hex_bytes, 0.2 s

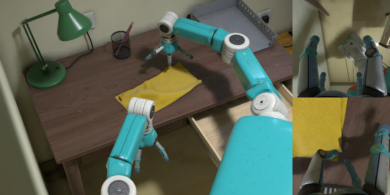R 21 1385 1554, 1 99 10, 1 -10 99, 24, tips 0 -19 123, 96 0 109, 0 19 123, -93 0 111. L -76 1293 991, 0 100 0, 37 0 93, 126, tips 0 73 123, 73 0 123, 0 -73 123, -73 0 123. Camera 2197, -4 72 69, 100 6 0

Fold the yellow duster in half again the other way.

7FC80A817800800800CEE800800800800800800800800800800800800800800800800800800000800800800800800800800800800800800800
